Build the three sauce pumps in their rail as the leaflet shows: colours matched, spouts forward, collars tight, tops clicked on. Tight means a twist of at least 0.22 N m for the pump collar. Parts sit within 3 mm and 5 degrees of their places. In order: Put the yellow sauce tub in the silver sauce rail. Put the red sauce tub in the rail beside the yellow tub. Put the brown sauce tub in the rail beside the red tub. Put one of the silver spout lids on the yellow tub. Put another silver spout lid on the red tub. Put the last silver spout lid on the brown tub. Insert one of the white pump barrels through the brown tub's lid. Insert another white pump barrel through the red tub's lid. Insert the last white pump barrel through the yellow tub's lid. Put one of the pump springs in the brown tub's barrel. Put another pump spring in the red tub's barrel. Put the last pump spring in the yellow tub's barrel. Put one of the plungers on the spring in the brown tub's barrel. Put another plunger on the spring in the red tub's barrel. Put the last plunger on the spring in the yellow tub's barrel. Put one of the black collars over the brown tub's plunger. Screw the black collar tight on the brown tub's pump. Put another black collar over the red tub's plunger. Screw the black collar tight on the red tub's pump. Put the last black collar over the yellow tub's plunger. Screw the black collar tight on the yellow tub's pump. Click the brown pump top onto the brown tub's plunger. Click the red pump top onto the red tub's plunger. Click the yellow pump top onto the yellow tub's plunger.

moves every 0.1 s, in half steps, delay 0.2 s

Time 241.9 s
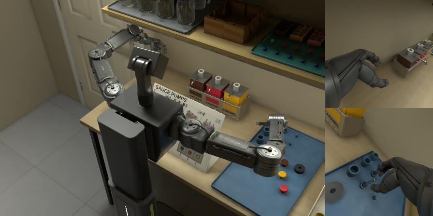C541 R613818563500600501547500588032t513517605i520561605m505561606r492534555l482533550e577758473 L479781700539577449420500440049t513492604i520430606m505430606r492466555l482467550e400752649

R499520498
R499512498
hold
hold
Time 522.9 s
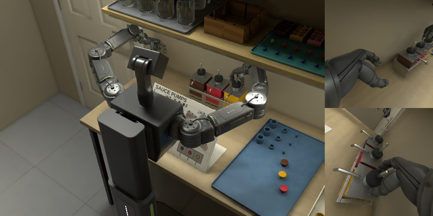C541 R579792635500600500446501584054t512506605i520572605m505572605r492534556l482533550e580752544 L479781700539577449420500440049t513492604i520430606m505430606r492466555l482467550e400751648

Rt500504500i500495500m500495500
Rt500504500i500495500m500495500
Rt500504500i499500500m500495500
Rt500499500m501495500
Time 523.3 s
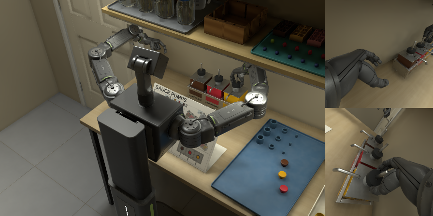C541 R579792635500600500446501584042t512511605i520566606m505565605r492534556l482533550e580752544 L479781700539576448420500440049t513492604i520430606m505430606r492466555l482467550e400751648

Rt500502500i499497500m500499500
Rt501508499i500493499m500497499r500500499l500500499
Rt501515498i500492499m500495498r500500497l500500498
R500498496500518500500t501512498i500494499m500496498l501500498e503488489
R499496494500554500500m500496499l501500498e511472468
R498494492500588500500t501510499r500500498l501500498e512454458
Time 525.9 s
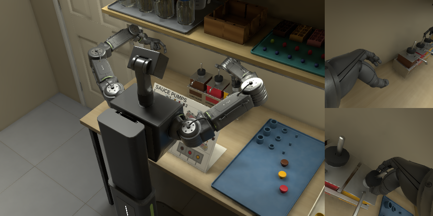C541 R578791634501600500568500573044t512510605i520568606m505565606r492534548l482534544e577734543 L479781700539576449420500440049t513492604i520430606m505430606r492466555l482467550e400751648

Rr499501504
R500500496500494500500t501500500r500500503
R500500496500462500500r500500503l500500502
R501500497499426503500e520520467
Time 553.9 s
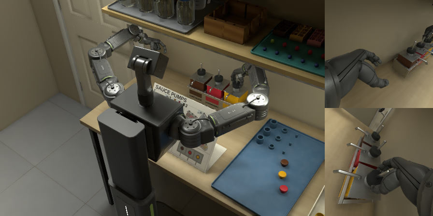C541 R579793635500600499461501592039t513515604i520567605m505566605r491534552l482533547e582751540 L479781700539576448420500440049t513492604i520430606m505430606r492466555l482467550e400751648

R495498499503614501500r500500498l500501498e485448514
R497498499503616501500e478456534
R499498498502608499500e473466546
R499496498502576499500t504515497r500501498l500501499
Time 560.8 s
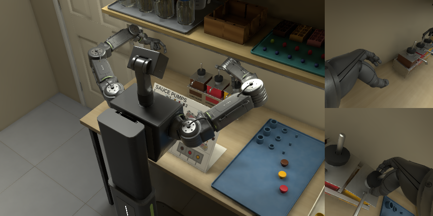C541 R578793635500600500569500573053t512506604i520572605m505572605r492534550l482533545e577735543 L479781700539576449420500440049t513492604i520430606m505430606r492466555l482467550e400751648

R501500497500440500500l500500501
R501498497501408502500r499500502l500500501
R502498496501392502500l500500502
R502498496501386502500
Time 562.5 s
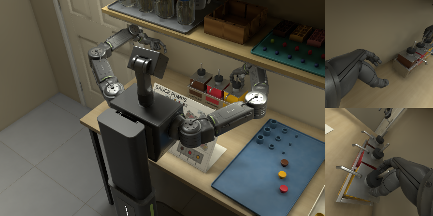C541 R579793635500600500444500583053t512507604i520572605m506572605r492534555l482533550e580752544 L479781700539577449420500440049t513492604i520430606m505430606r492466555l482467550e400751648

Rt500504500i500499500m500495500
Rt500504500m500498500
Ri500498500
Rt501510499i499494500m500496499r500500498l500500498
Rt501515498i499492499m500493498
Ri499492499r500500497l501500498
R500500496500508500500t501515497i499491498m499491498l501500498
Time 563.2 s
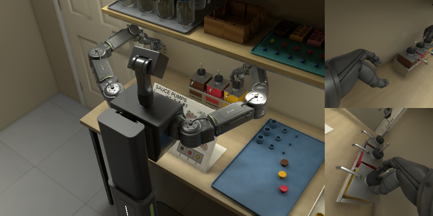C541 R579793635500600500444500583041t513513604i520567605m506566605r492534554l482533549e580752544 L479781700539576449420500440049t513492604i520430606m505430606r492466555l482467550e400751648

R500498496500542500500i499491499r500500498
R501498495500578500500r500500498l500500498
R500498493500602500500r500500498l500500498e511446459
R499498494502610499500
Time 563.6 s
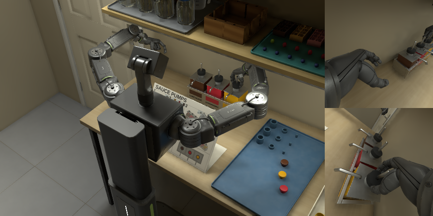C541 R579793635500600499455501589039t512513604i520566605m505565605r492534552l483533547e581751543 L479781700539576448420500440049t513492604i520430606m505430606r492466555l482467550e400751648

R497498495503614501500m501493499r500500498l500501498
R498498497503614501500
R498498497502616499500
R499498498502608499500m500492498r500501498l500501499e468460549
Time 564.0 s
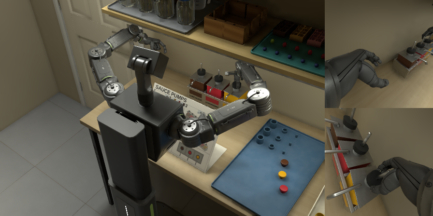C541 R579793634500600499517501598039t512514604i520566605m505565605r492534550l482534544e582741537 L479781700539576448420500440049t513492604i520430606m505430606r492466555l482467550e400750648

R499498498501576497500
R499496498501540497500
hold
hold
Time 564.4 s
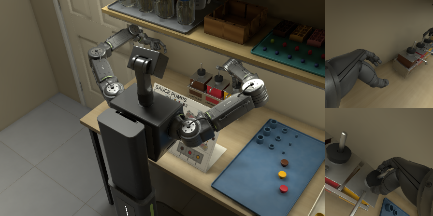C541 R579793634500600500566500575039t511513604i520565605m505565605r492535548l482535543e578734542 L479781700539576448420500440049t513492604i520430606m505430606r492466555l482467550e400751648

R501498497t504515498r500501499
Rm500494499r500501500
Rt502507499i499496499m500497499
Rt499500500i500501500m500501500r500499500
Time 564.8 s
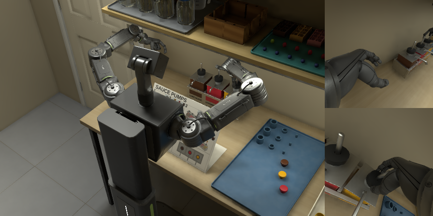C541 R579793634500600500569500573039t511513604i520565605m505564605r492535547l482535543e577734543 L479781700539577449420500440049t513492604i520430606m505430606r492466555l482467550e400750648

Rt499499500m500501500r500499500
Rt500499500i500502500m500502500
Rt500499500i500502500m500502500
Rt500497500i500503500m500504500
Rt501495500i500505500m500505500r500500502l500498502
Rr500499505l500498504
Rm500503500r500499504l500499504
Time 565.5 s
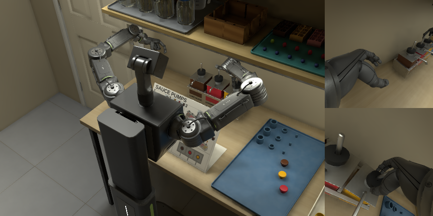C541 R579793635500600500569500573047t511509604i520569605m505569605r492535547l482535543e577734543 L479781700539576449420500440049t513492604i520430606m505430606r492466555l482467550e400751648

Rt501499500
R500498496500478500500r500500502
R501498497500440500500l500500501
R501498497501408502500r500500503l500500503
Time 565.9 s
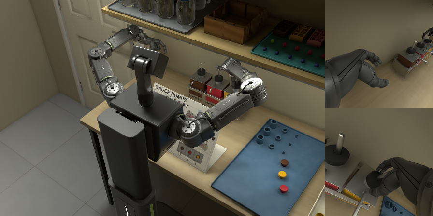C541 R579793635500600500568500573054t512506604i520572605m505572605r492533552l482533547e577734543 L479781700539576449420500440049t513492604i520430606m505430606r492466555l482467550e400751648

R502498496501392502500
R503498498503386501500
R504498500503384501500
R503498501503384501500
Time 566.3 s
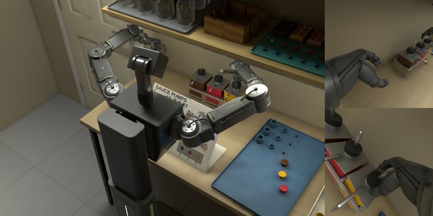C541 R578793634500600498524502597054t512506604i520572605m505572605r492533555l482533550e580738538 L479781700539577449420500440049t513492604i520430606m505430606r492466555l482467550e400750648

R502498499504384502500e490558546
R499498498504408502500
R498498497504442502500
hold
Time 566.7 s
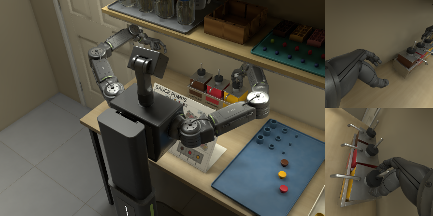C541 R579793635500600499460501591054t512506604i520572605m505573605r492533555l482533550e581748540 L479781700539577449420500440049t513492604i520430606m505430606r492466555l482467550e400751648

hold
hold
hold
hold
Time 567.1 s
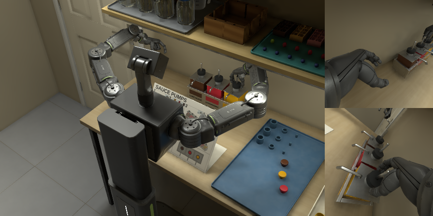C541 R579793635500600500444500583054t512506604i520572605m505573605r492533555l482533550e580751544 L479781700539577449420500440049t513492604i520430606m505430606r492466555l482467550e400751648

Re499514505
Re499526510
Re500536507
R501500497
hold
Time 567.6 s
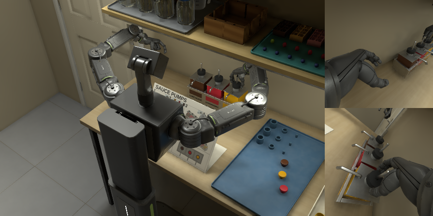C541 R579793635500600500444500583054t512506604i520572605m505573605r492533555l482533550e580752544 L479781700539576449420500440049t513492604i520430606m505430606r492466555l482467550e400751648

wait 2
Rt500502500i500499500m500499500
Rt500506500i500495500m500495500
hold
Rt500505500i500495500m500495500
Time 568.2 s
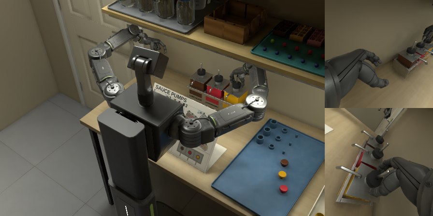C541 R579793635500600500444500583054t512506604i520572605m505572605r492533555l482533550e580756544 L479781700539576449420500440049t513492604i520430606m505430606r492466555l482467550e400751648

Rt500504500i500495500m500495500
Rt500504500i499500500m500495500
Rt500501500i500499500m500499500
Rt501507499i500497499m500498499r500500499l501500499
Rt501513498i500493499m500495498r500500498l501500498
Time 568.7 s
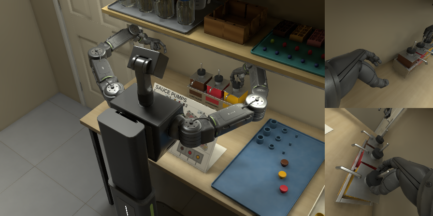C541 R579793635500600500444500583042t512512604i520568605m505566606r492533555l482533550e580756544 L479781700539576448420500440049t513492604i520430606m505430606r492466555l482467550e400751648

Rt501515498i499492499m500493498r500500497
R500498496500502500500t501515497i499491499m500492498l500500498
R498498497500526500500t501515498r500500498l500500498
R498498497500562500500r500500498l500500498
R497498495500592500500r500500498l500500498
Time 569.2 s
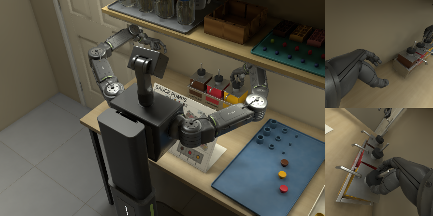C541 R579793635500600500445500583040t513514604i520567605m505566605r492533552l482533548e580756544 L479781700539576448420500440049t513492604i520430606m505430606r492466555l482467550e400751648

R497500495502606499500
R497500495503610501500m500493499r500500498l500501498
R498500497503610501500
R498500497503612501500e489464520
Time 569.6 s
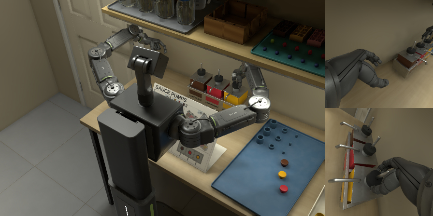C541 R579793635500600499485501599039t511514604i520566605m505565605r492533550l482533546e583752538 L479781700539576448420500440049t513492604i520430606m505430606r492466555l482467550e400751648

R497500499502612499500t504515497r499501499l500501498e481468539
R499500498502588499500
hold
hold
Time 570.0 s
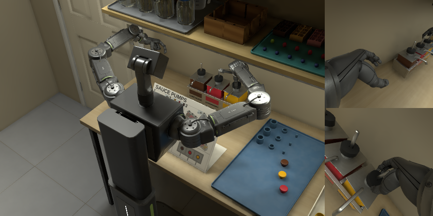C541 R579793634499600500548501588039t511514604i520566605m505565605r492534549l482534544e582746539 L479781700539577449420500440049t513492604i520430606m505430606r492466555l482467550e400751648

R499500498499506498500r500501499
hold
hold
hold
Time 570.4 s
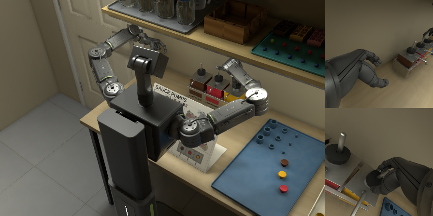C541 R579793634500600501566500575039t511513604i520566605m505565605r491534548l482535543e580745542 L479781700539577449420500440049t513492604i520430606m505430606r492466555l482467550e400750648

Rt503510499i499495500m500496499r500501500
Rt501502500i500499500m500499500r500501500
Rt500499500i500501500m500501500r500499500
Rt500499500i500501500m500501500r500499500
Rt500499500i500502500m500502500
Rt500498500i500503500m500503500
Rt501494500i500506500m500506500r500500502l500499501
Ri500504500r500501504l500498504
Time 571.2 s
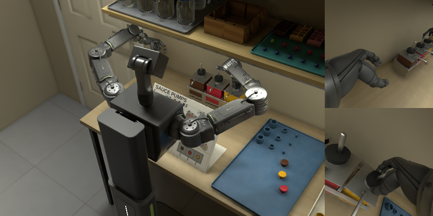C541 R579793635500600500566500575043t511511604i520567605m505566605r492535547l482535543e580745542 L479781700539577449420500440049t513492604i520430606m505430606r492466555l482467550e400750648

Rt502497500r500499504l500499503
Rm501501500l501498503
R501498497500490500500r500500502l501499504
R501500497500456500500r500500502
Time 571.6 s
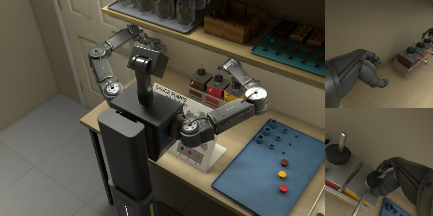C541 R578793635500600500566500575054t512506604i520572605m505572605r492535551l482533545e580745542 L479781700539576449420500440049t513492604i520430606m505430606r492466555l482467550e400750648

R500500496498422501500
R501500495501400502500r500500502
R502498496501390502500
R503498498503388501500r500500502
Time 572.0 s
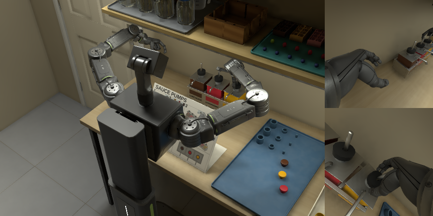C541 R578793635500600499550501587054t513506604i520572605m506572605r492534553l482532549e581746540 L479781700539576448420500440049t513492604i520430606m505430606r492466555l482467550e400750648

R503498498503388501500l500500501
R502498499504388502500
R501498497504398502500
R498500497504430502500e481516543 Le505498501
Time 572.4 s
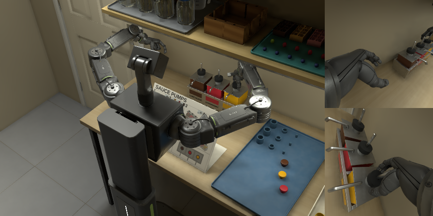C541 R579793634501600498488502599054t513506604i520572605m506572605r492534555l482532550e583752538 L479781700539577449420500440049t513492604i520430606m505430606r492466555l482467550e400750648

R498500497
R500498496500488500500
hold
hold
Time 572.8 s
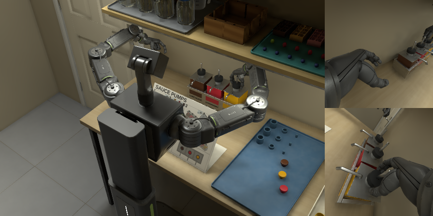C541 R579794635499600500445500584054t513506604i520572605m506572605r492534556l482532550e580756543 L479781700539576448420500440049t513492604i520430606m505430606r492466555l482467550e400750648

Rt500502500i500498500m500499500
Rt500506500i500494500m500495500
hold
Rt500505500i500495500m500495500
Rt500504500i499500500m500495500
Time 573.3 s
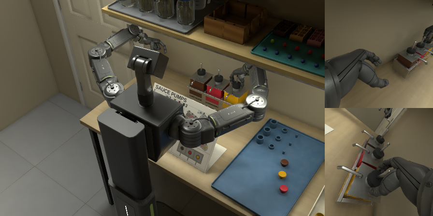C541 R579793635500600499444500583050t513508604i520570605m506571605r492534556l482532550e580756544 L479781700539576448420500440049t513492604i520430606m505430606r492466555l482467550e400750648

Rt500504500m500499500
Rt500503500i499498500m500499500
Rt500508499i500494500m500496499r500500498l500501498
Rt501513498i500492499m499492498l501500498
R501500497500526500500t501514498i500492499m499491498r500500497l501500498
R501498497500562500500t501515498i499491499m500491498l501500498
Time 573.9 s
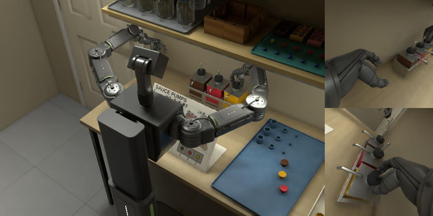C541 R579793635500600499444500583042t513513604i520568605m506567606r492534555l482533550e580756544 L479781700539576449420500440049t513492604i520430606m505430606r492466555l482467550e400750648

R500498496502592499500r500500498l500500498
R500498496502606499500r500500498l500500498
R500498496502610499500t501515497r500500498l500500498e503452482
R501498497502612499500
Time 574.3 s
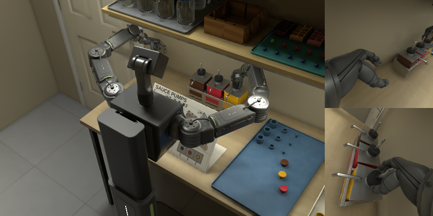C541 R579793635500600499469501595040t513514605i520566605m506566605r492534552l483533547e582754539 L479781700539576448420500440049t513492604i520430606m505430606r492466555l482467550e400750648

R501498497502612499500t502515497r500500498l500500498
R501498497503612501500
R501498497503588501500
R501496497502552499500r500501498l500501499
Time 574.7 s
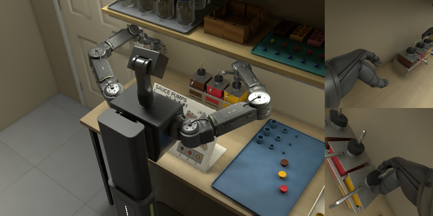C541 R579794634500600499532501595040t512514604i520566605m506566605r492534550l483533545e582746538 L479781700539576448420500440049t513492604i520430606m505430606r492466555l482467550e400750648

hold
R501498497
hold
hold
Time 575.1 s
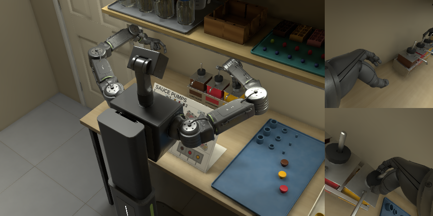C541 R579793635500600500566500576040t513513604i520566605m506566605r492535548l482534544e580744542 L479781700539576448420500440049t513492604i520430606m505430606r492466555l482467550e400750648

Rt501510499i499495500m500495499l500501500
Rt500502500i500499500m500499500l500501500
Rt500499500i500501500m500501500l500499500
Rt500499500i500502500m500502500l500499500
Rt500499500i500502500m500502500
Rt500498500i500503500m500503500
Rt500495500i500505500m500505500r500500502l500500501
Rr500498503l500500503
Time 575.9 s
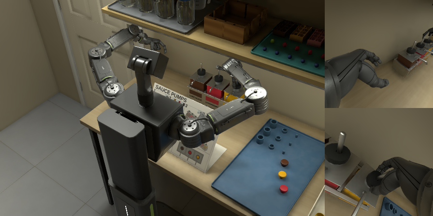C541 R579793635500600500566500575045t512510605i520568606m506568605r492535548l482533543e580744542 L479781700539576449420500440049t513492604i520430606m505430606r492466555l482467550e400750648

Rr500499505
Rt500499500r500500503l501499504
R501498497500490500500r500500502
R501498497500456500500r500500502l500500503e508504482
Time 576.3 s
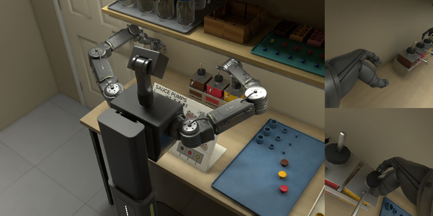C541 R579793635500600500566500575054t512506605i520572606m506572605r492533552l482533546e580744542 L479781700539576448420500440049t513492604i520430606m505430606r492466555l482467550e400750648

R500500496501422502500l500500502e515512470
R500498496501400502500r500500502
R500498496503392501500
R501498497503388501500
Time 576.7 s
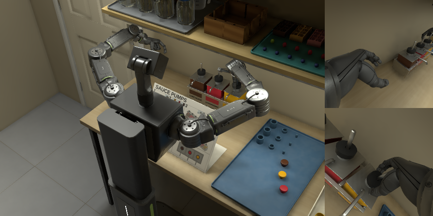C541 R578794635500600499543501590054t512506605i520572606m506572605r492533554l482533549e581745540 L479781700539576448420500440049t513492604i520430606m505430606r492466555l482467550e400750648

R502498499503388501500
R502496499504388502500
R499496498504398502500
R498498497504430502500
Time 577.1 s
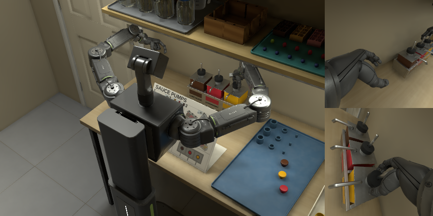C541 R579794634501600498480502598054t512506605i520572606m506572605r492533555l482533550e583750538 L479781700539577449420500440049t513492604i520430606m505430606r492466555l482467550e400750648

hold
hold
hold
hold
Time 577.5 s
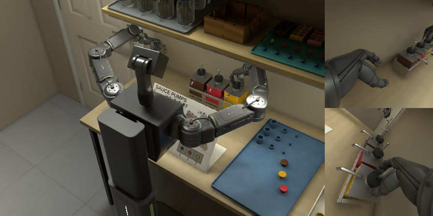C541 R578793635500600500445500583054t512506605i520572606m506572605r492533555l482533550e580755543 L479781700539576449420500440049t513492604i520430606m505430606r492466555l482467550e400750648

Rt500501500m499499500
Rt500505500i500496500m499495500
Rm500495500
Ri500496500m500495500
Rt500504500i500495500m500495500
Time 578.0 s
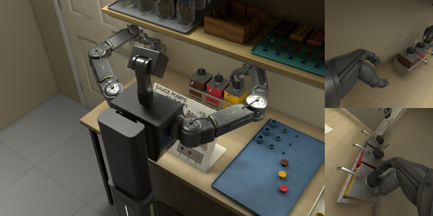C541 R578793635500600500445500583049t512508605i520570606m505570605r492533555l482533550e580756544 L479781700539576449420500440049t513492604i520430606m505430606r492466555l482467550e400750648

Rt500504500i500495500m500495500
Rt500504500i500498500m500500499
Rm500498499
Rt501509499i499496499m500495499r499501499l500501499
Rt501514498i499492499m500492499r500500497l500500498
Rt501514498l501500498
R501498497500526500500t501515497i499491499m500490498r500500498l501500498
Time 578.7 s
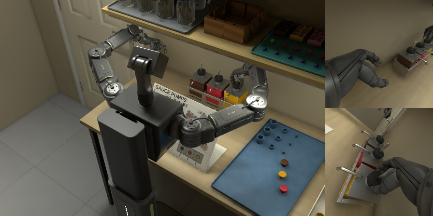C541 R578793635500600500445500583042t512513605i520567606m505567605r492534555l482533550e580756544 L479781700539576449420500440049t513492604i520430606m505430606r492466555l482467550e400750648

R501500497500560500500r500500498l501500498e513478467
R502500496500590500500r500500498l500500498
R501500495502606499500m499492498r500500498l500500498
R500500496502610499500
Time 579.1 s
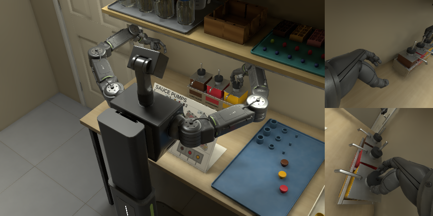C541 R578793635500600499456501590040t513513604i520566605m506565605r492534552l483533547e581754541 L479781700539576448420500440049t513492604i520430606m505430606r492466555l482467550e400750648

R500500496503612501500r500500498l500500498
R501500497503612501500e487460521
R501500497503612501500e479464540
R501498497502586499500
